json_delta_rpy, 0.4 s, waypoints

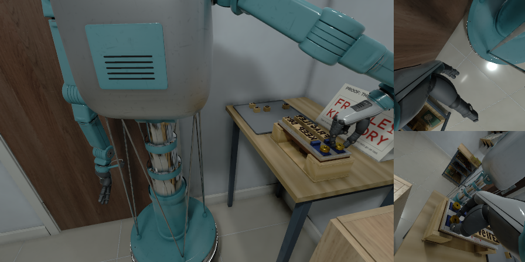R -115 -579 905, -1 7 -100, 0 100 7, 10, tips 15 29 124, 15 63 125, 7 45 63. L -74 279 542, -82 -3 -57, -54 -29 79, 96, tips 15 12 123, 21 -106 124, 4 -106 125. Base. Camera -648 -204 1268, 85 8 -52, 8 -100 -3

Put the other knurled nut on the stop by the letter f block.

{"right": {"position": {"x": 0.2, "y": -1.1, "z": -1.0}, "rotation": {"roll": -0.1, "pitch": -0.3, "yaw": -12.0}, "grip": 0.00, "thumb": {"thumb_x": 0.7, "thumb_y": 6.5, "thumb_z": -1.4}, "index": {"index_x": 1.0, "index_y": -6.9, "index_z": -1.8}, "middle": {"middle_x": 0.0, "middle_y": 0.0, "middle_z": 0.1}}, "left": {"thumb": {"thumb_x": 0.0, "thumb_y": -0.1, "thumb_z": 0.0}}}
